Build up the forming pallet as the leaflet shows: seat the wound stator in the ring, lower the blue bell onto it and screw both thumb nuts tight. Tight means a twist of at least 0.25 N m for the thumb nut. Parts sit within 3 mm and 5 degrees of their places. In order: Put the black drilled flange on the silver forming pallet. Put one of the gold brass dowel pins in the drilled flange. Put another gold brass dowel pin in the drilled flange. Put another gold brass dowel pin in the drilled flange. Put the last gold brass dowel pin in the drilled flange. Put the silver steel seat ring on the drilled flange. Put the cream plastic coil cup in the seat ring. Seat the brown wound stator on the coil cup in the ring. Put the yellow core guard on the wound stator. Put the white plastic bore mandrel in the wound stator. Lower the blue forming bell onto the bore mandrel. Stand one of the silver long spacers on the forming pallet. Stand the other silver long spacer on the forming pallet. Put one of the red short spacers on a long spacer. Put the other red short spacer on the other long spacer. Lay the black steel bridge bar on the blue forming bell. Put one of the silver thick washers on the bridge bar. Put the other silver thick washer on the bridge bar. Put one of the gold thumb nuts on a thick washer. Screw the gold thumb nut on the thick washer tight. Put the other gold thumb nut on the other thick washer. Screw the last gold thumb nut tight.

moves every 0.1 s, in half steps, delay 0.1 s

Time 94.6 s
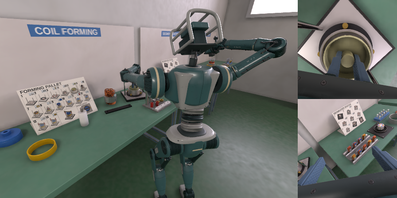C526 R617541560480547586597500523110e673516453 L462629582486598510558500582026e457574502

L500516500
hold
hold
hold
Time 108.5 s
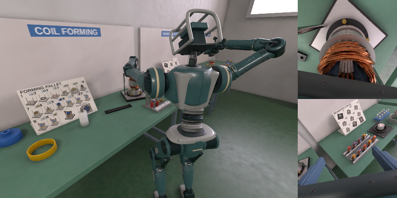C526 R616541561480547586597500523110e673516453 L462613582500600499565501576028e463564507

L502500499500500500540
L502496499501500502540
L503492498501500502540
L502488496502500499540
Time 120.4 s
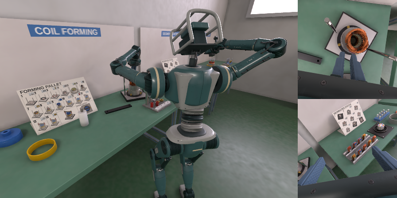C526 R617541560480547586597500523110e673516453 L462584566482596523577499564014e444555490

L487464464515512513500
L489454456521514514500
L488438441528518516500
L489424427535522519500e457492405
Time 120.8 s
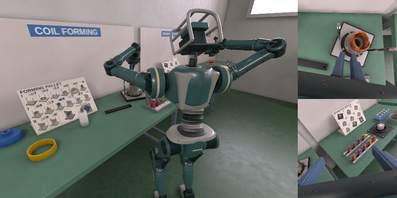C526 R617541560480547586597500523110e673516453 L460575557476589539584499555014e437554479

L492416418537524519500e461492394
L498412416540526519500
L502412415542526518500
L506418420538524516500
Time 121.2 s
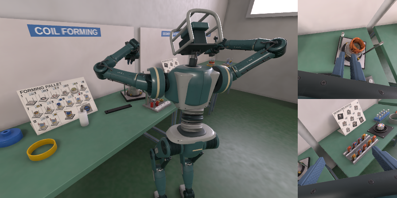C526 R617541560480547586597500523110e673516453 L459557540474570567592498538014e429553457

L507426427534520514500
L506442442527516509500
L505458461518512507500
L503476480511508504500
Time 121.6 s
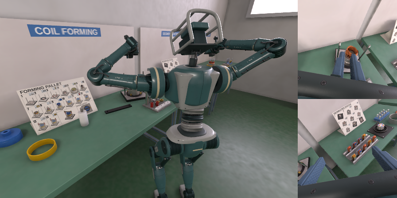C526 R617541560480547586597500523110e673516453 L460543526479550584597499525014e426557438

hold
hold
L500500500
B497503494
B489510479
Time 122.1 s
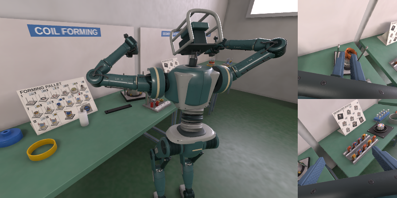C526 R617541560480547586597500523110e673516453 L460541524480547586597500523014e427558435

L499500498 B480519461
B473525448
B472527444
B475524449
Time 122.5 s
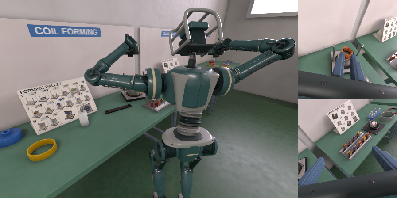C526 R623541546488547588599500513110e668516433 L464541525489547588599500513014e421558440

B483517464
B492507484
hold
hold
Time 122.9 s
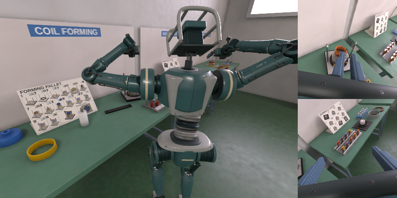C526 R628541528498547589600500502110e661516412 L468541526498547588600500502014e416558446

hold
hold
hold
hold
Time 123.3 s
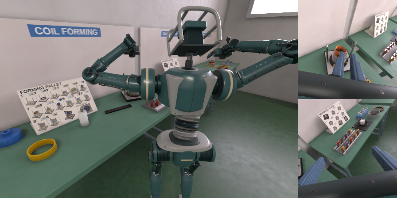C526 R628541529498547588600500503110e661516413 L468541526498547588600500502014e417558446

L487508493497502500540
L468518484494506502540
L444532473490510503540
L423544463487514503540
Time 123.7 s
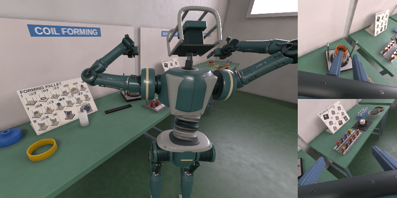C526 R628541529498547588600500503110e661516413 L465543525499549587600500500028e416560441

L408554453481518502540
L400560449480520503532
L397562448480522503500e520540414
L397562445481522505500e521532436
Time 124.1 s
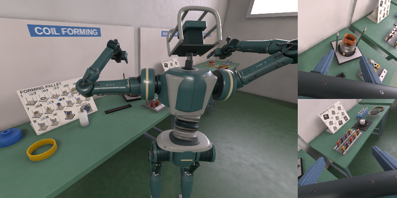C526 R628541529498547588600500503110e661516413 L447554516509559580599501488064e418568419

L400562439479520506500e520526447
L403562433481520507500e519516455
L408564427479520509500e516514465
L412564422480520510500
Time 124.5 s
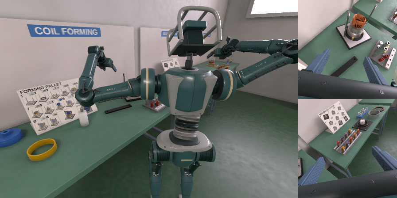C526 R628541529498547588600500503110e661516413 L426567503518570569596502473078e422574407

L418564414480520510500
L423564407481520512500
L431562401481520512500
L436562398483520513500e522490460
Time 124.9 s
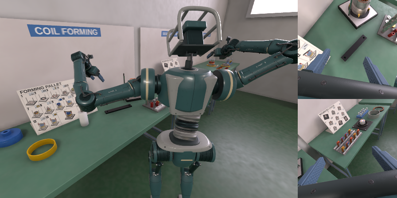C526 R628541529498547588600500503110e661516413 L408580485522580555591503458078e426576399

L439562395483520513500e529472450
L442560393482520516500e529466452
L443558390482520516500e523482467
Re500500500 L443560390482520516500e521482471
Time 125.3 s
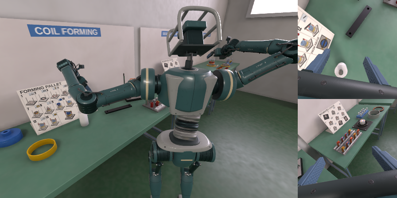C526 R628541529498547588600500503110e661516413 L395593462522588541583505445078e431572389

L442562393484520515500e519476475
Re500504500 L443560390484520515500
L441558391484520515500
L442560393482520516500
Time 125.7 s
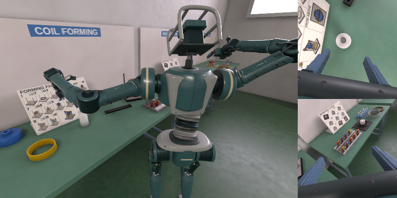C526 R628541529498547588600500503110e661515413 L383606439517595528573506432078e435569384

L442558393482520516500
L443558390484520515500
L441560391484520515500
L442560396484518515500
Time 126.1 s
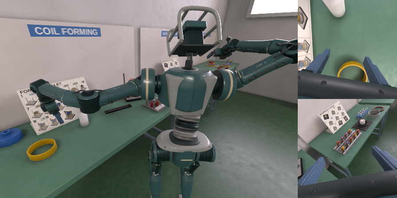C526 R628541529498547588600500503110e661516413 L371618416511598514562505422078e436568384

L445558406484518515500
L452554418487516513500
L466544443490510510500
L478532469495506506500
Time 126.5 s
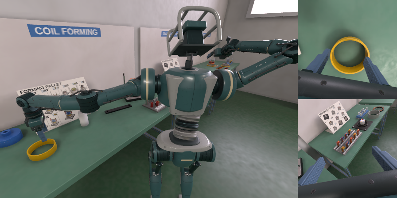C526 R628541529498547588600500503110e661516413 L360630395503600503551501414078e433570387

L489516489
L496506498
L500502503498500501500
L500500503
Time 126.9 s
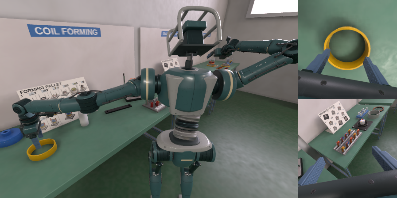C526 R628541529498547588600500503110e661516413 L357635390500600501549500413078e432572389

hold
L498502501
L497512500
L499522498
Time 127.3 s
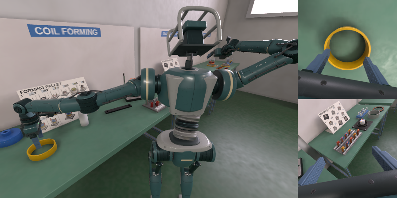C526 R628541529498547588600500503110e661516413 L357635391500600500549500413078e432572389

L499532498
L499534498
L497528500e499522508
L500520500500500500532
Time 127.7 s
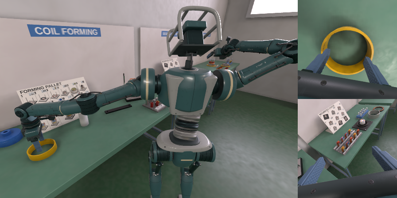C526 R628541529498547588600500503110e661516413 L357641390500600500549500413078e431575390

L500512500
hold
hold
hold
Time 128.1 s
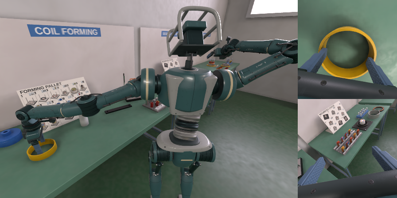C526 R628541529498547588600500503110e661516413 L357644390500600500549500413094e431577391

hold
L500500500
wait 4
L500484500
L500464500
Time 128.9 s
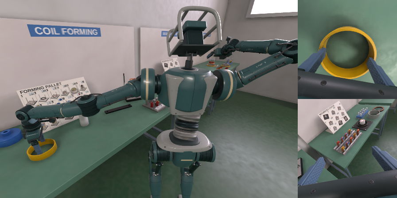C526 R628541529498547588600500503110e661516413 L357644390500600500549500413096e431577391

L500436500
L500414500
L502392503
L506378508500502500500
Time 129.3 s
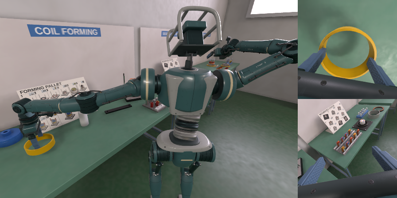C526 R628541529498547588600500503110e661516413 L357632390500600500549500413096e432571389

L513374520500504500500e510448490
L523382536502506499500e513450490
L537398557502510499500e518458484
L550418578500514500500
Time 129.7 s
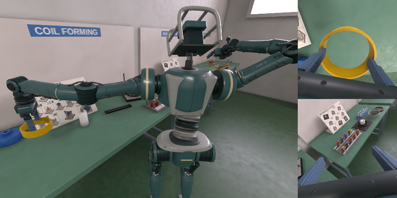C526 R628541529498547588600500503110e661516413 L359606394500600500547500412096e434559387

L559442593500516500500
L565466601500518500500
L570484607502518499500
L572496609502518499500e500508497
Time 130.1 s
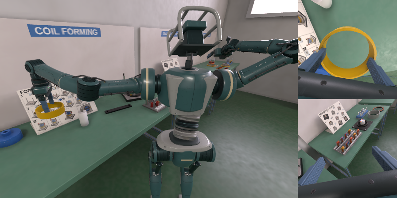C526 R628541529498547588600500503110e661515413 L371593413499600499536500407096e438553383

L570500610502520499500
L570500613502520499500
L571500612502520499500
L571500612502520499500e476488531
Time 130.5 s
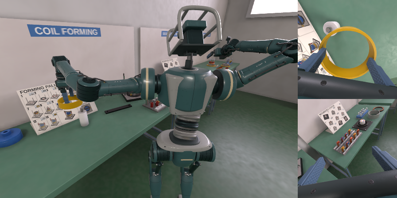C526 R628541529498547588600500503110e661515413 L386592436500600500523500403096e437554383

L571500612502520499500e472478542
L570500613502520499500
L570500613502520499500
L571500612502520499500
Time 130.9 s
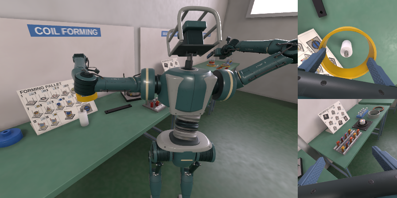C526 R628541529498547588600500503110e661516413 L401592459500600499509499400096e431550392

L573500611502520499500
L572500609502520499500
L570500610502520499500e456534610
L570500610500520500500e462544621
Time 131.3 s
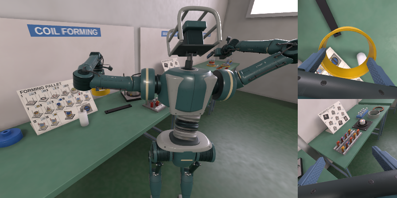C526 R628541529498547588600500503110e661516413 L416592482500600500494500400096e422552409

L570498610500520500500e473552632
L570500607502520499500e486558639
L570500607502520499500e500560644
L572498609500520500500e516544642
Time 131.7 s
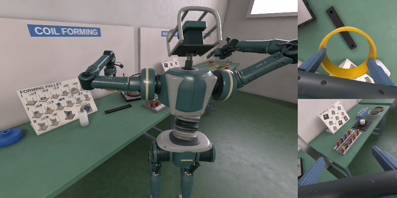C526 R628541529498547588600500503110e661516413 L431592505500600500479500402096e416563437

L572498609500520500500e530522634
L572498609502520499500e540504623
L570500607502520499500e546488611
Re498500501 L570500610503520500500e551468599
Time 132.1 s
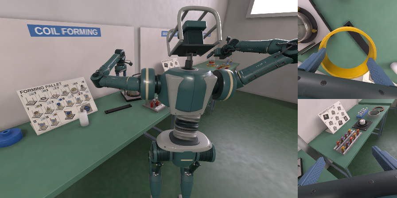C526 R628541529498547588600500503110e661515413 L445592528500600499465500406096e422569465

L568500611503520500500e558452592
L564498612502520499500e566446585
L554498612502518499500e578456584
L544500610503518500500
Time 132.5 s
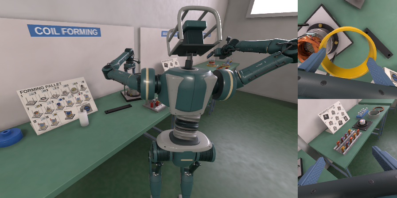C526 R628541529498547588600500503110e661515413 L460592552500600499452500412096e434561486

L525502592503516500500
L506502574503514500500
L488502560502510499500
L481504550502508499500
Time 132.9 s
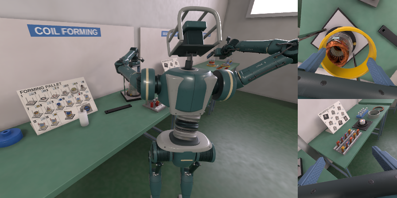C526 R628541529498547588600500503110e661516413 L466592571500600500442500418096e452556500

L479508542500506500500
L482512532501506502500
L489510519
L492504506
